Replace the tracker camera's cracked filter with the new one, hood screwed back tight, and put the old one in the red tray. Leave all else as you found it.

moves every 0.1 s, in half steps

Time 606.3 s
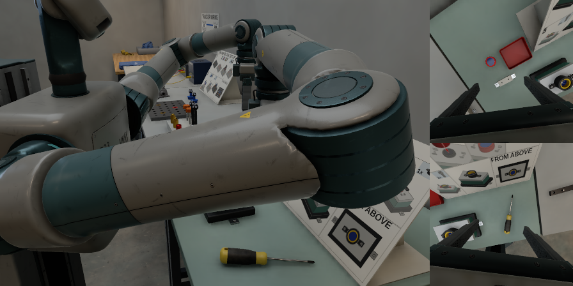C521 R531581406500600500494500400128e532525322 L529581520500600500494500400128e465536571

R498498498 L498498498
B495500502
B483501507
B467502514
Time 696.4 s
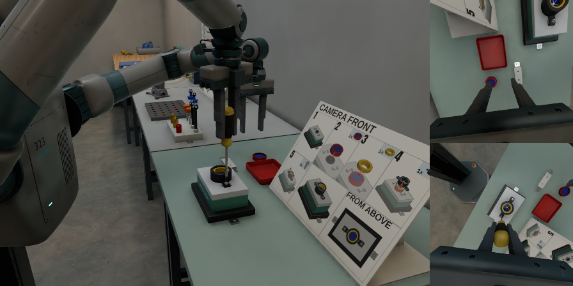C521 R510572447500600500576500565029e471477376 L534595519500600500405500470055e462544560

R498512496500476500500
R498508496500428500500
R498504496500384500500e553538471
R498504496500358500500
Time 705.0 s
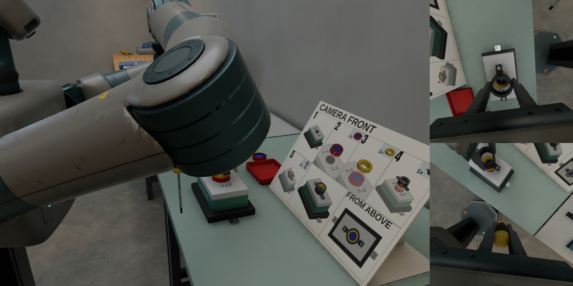C521 R484570407500600500571500429029e499518325 L507597460500600500404500470059e482538540

L477460576e444488559
L466478607e422504581
L456496625e405518594
L452516632e395534597
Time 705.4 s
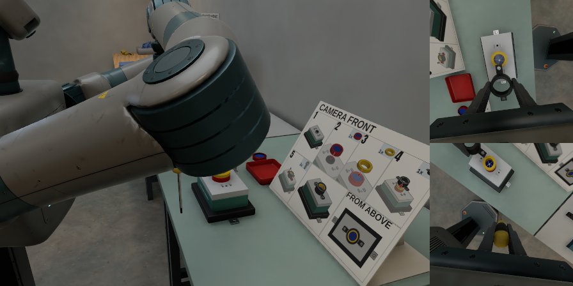C521 R484570407500600500571500429029e500518325 L502594477501600499404501470059e470538552

L450530632e387542594
L448548626502500502500e386550586
L451562618e389556574
L458578605e396558563
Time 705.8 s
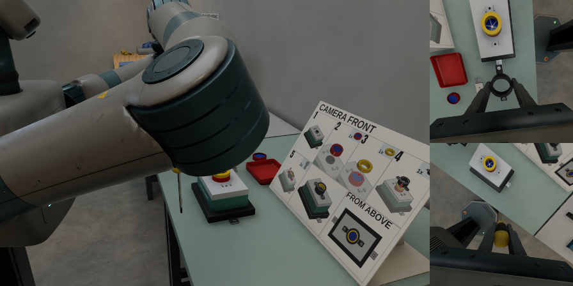C521 R484570407500600500571500429029e500518325 L494602498500600499404500471059e451545568

L464588589e407554550
L474588564e431542534
L482578541
L490560519
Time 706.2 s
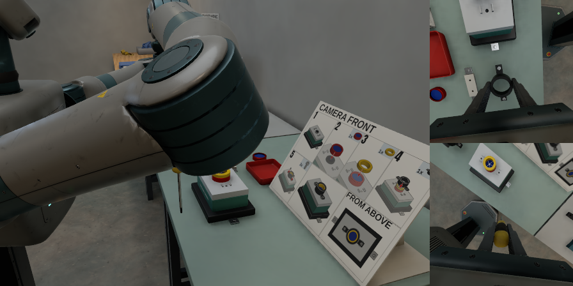C521 R484570407500600500571500429029e500518325 L490615509500600500404500470059e438553575

L495544508
L498534502
L498528500
L498522498
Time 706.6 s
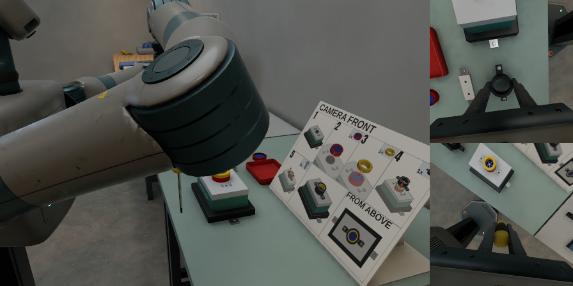C521 R484570407500600500571500429029e500518325 L490623510500600500404500471059e436556575

L498518498
L498512498
L498508498
hold
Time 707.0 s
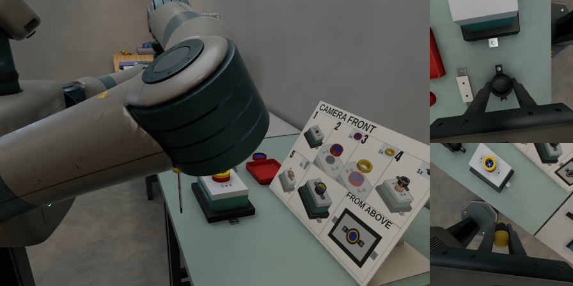C521 R484570407500600500571500429029e500518325 L490625510500600500404500470059e436557575

L498500498
hold
hold
L498500498500500500519
hold
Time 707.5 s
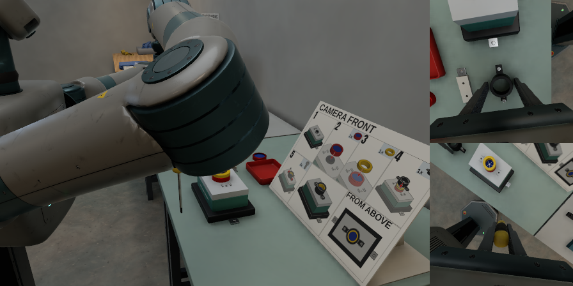C521 R484570407500600500571500429029e500518325 L490626510500600500404500470078e436557575

hold
hold
L498492498
L498484498
L500470496
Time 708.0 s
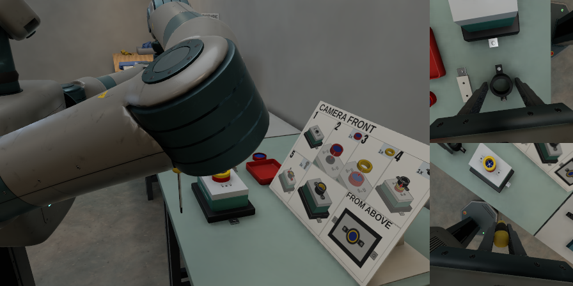C521 R484570407500600500571500429029e500518325 L490625510500600500404500470078e436557575

L501452492
L506436474
L515426451
L523426422
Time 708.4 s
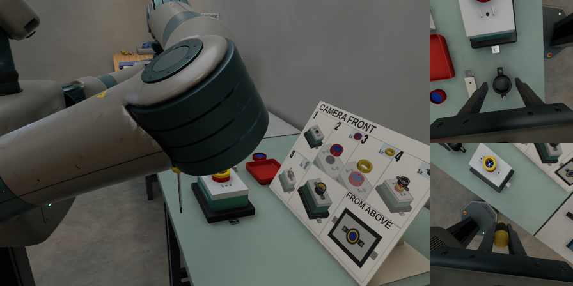C521 R484570407500600500571500429029e500518325 L492615505500600500404500470078e440554574

L534428397e610454444
L537434379e623446427
L540436371
L540440369
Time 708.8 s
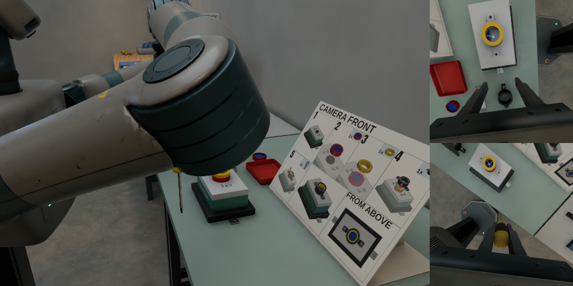C521 R484570407500600500571500429029e500518325 L497605489500600500404500470078e459545563

L542444367
L540460371
L537480377
L529504398
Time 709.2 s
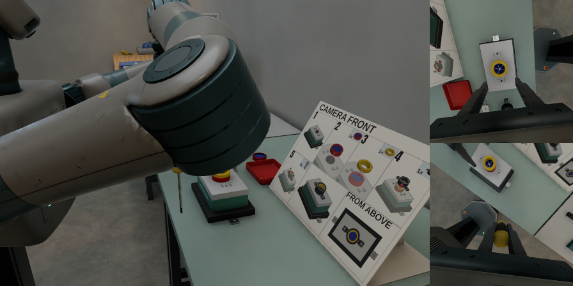C521 R484570407500600500571500429029e500518325 L505598465500600501404500470078e477539547

L520526430
L512534461e529512467
L504530482
hold
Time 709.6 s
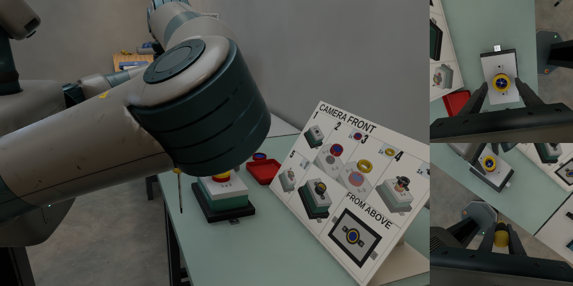C521 R484570407500600500571500429029e500518325 L507603458500600500404500470078e483540539

L498506498
hold
L498500500
hold
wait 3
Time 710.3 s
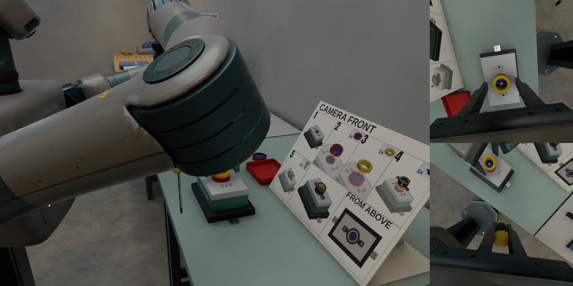C521 R484570407500600500571500429029e500518325 L507604458500600500404500470078e483541539

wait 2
L498498498500500500460
L498498498500500500460
L498498498500500500460
L498498500500500500490
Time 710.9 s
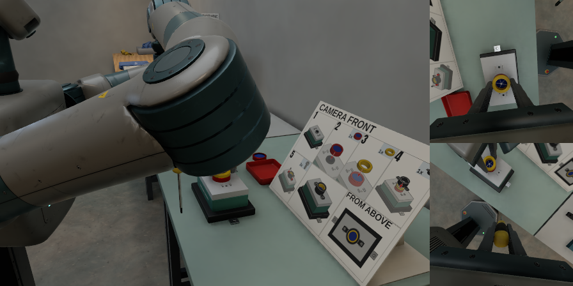C521 R484570407500600500571500429029e500518325 L507604458500600500404500470051e483541539

L498496500500500500490
L498490500500500500490
L503480488
L511470471
L525468442
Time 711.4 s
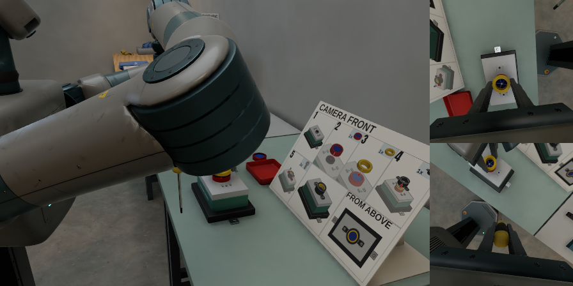C521 R484570407500600500571500429029e500518325 L508601457500600500404500470051e484539538

L542474411
L551490386
L552508370500500498500e568498374
L546532368e562510375
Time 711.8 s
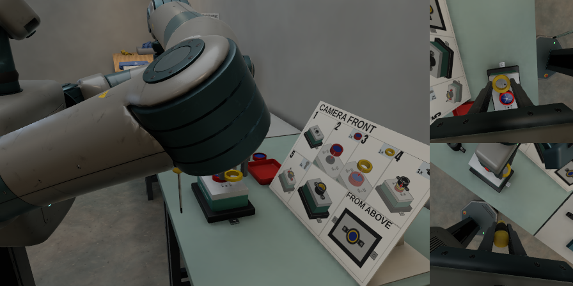C521 R484570407500600500571500429029e500518325 L514598443499600500404499470051e494537521

L540558373e555526381
L534580389
L532598409
L526602434
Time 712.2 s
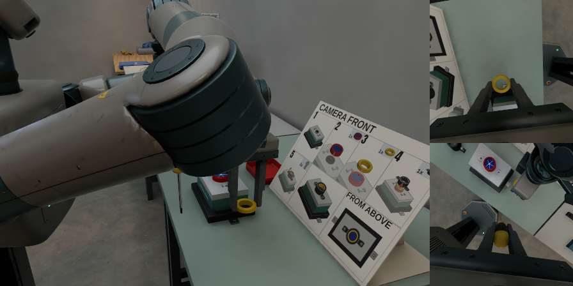C521 R484570407500600500571500429029e500518325 L522610421499600501405500470051e502542503

L518594459
L510572481
L503546492
L500524498
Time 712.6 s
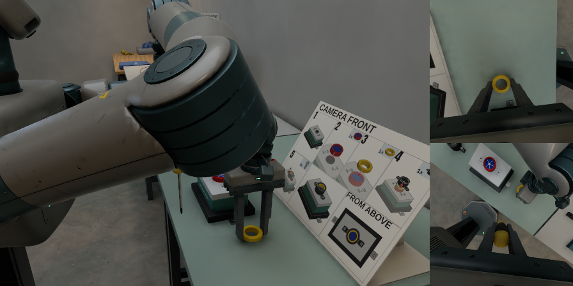C521 R484570407500600500571500429029e500518325 L525624416500600500405500470051e504551498

hold
hold
hold
hold
L498500502500500500527
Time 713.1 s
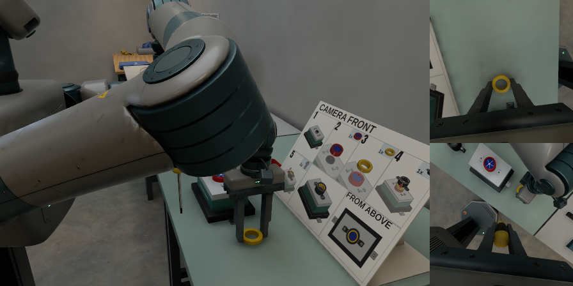C521 R484570407500600500571500429029e500518325 L525625415500600500404500470051e504552498

hold
hold
hold
L498496500
L498490500
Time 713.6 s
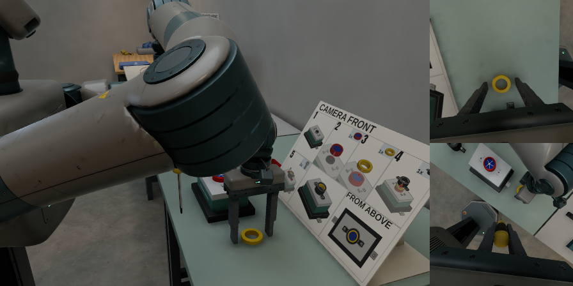C521 R484570407500600500571500429029e500518325 L525625416500600500404500470078e504552498

L498478500
L496456504
L493436511e493456509
L485416531e485444531
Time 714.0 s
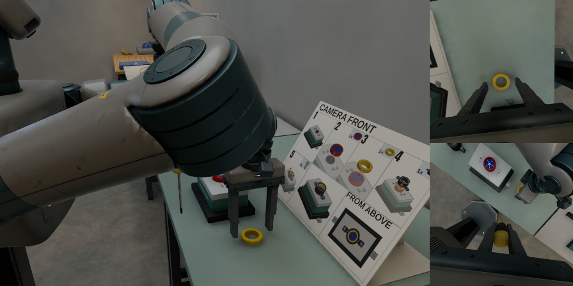C521 R484570407500600500571500429029e500518325 L524620416500600500404500470078e504549498

L475404556e477442552
L462406587
L452418610
L442436629
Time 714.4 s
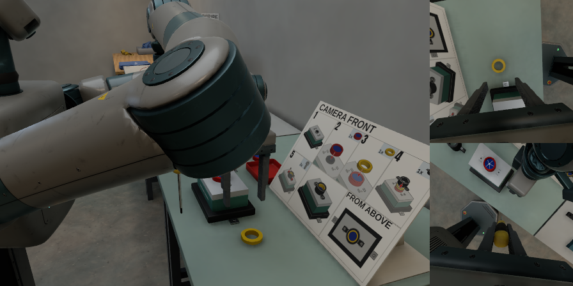C521 R484570407500600501571500429029e499518325 L520605428501600500404500470078e499539510

L439452637
L440478633e432496624
L447502622
L457528593
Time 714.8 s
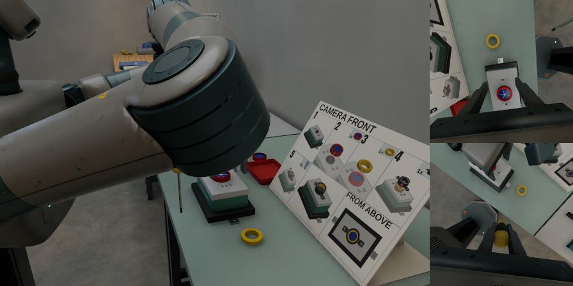C521 R484570407500600500571500429029e499518325 L510599450501600499404501471078e488538532

L472542562
L483540531
L493528513
L496514504
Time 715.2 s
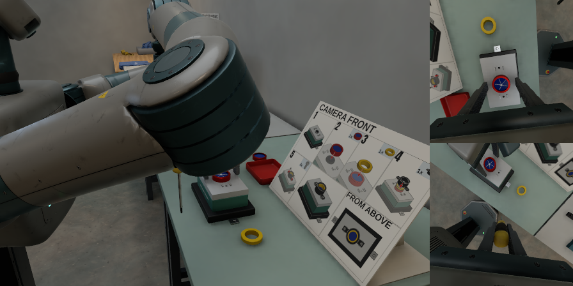C521 R484570407500600500571500429029e499518325 L507606458500600500404500471078e484542539

hold
hold
hold
L498498498500500500460
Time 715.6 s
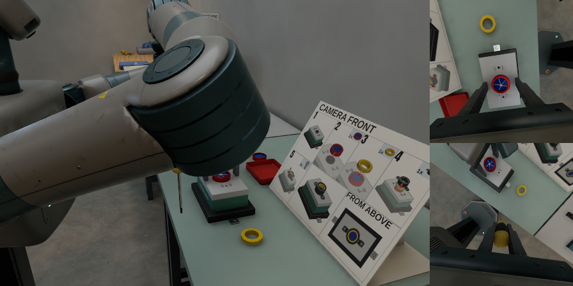C521 R484570407500600500571500429029e500518325 L507607458500600500404500470078e484543539

L498498498500500500460
L498498498500500500460
L498498498500500500460
L498498498500500500490
L498494500500500500490
L498486500500500500490
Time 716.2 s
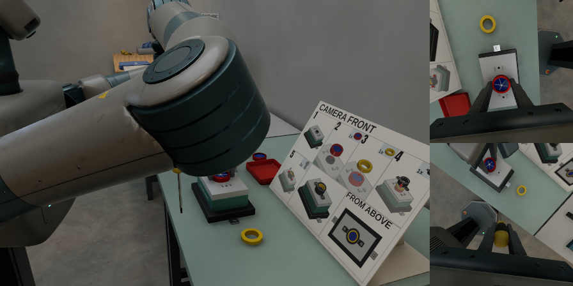C521 R484570407500600500571500429029e500518325 L507607458500600500404500470051e484543539

L504474504
L513462513500496500500
L533460533500492500500
L551466555502488498500
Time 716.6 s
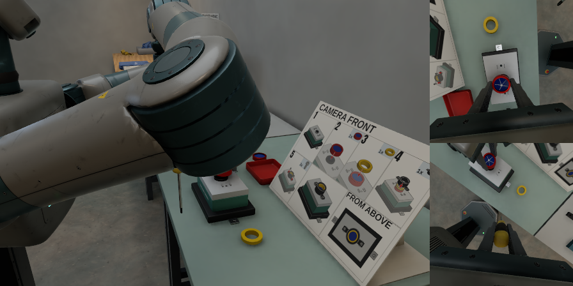C521 R484570407500600500571500429029e499518325 L509602460500600500405500469051e483541540

L571484575502486498500
L582502588502484498500e475510532
L590518595500484500500e479520528
L592526597500484498500e484522523
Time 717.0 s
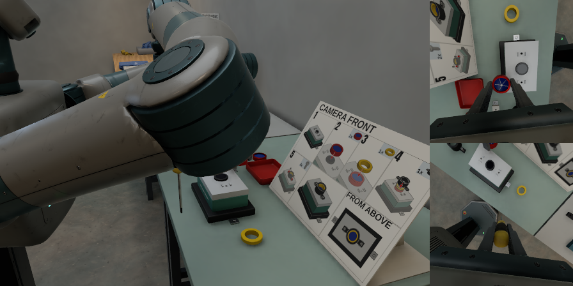C521 R484570407500600500571500429029e499518325 L522601473499600500408499461051e478542545

L592532597500484498500e488528519
L590536597502482498500e495524510
L586538592502482498500
L579538582502484498500
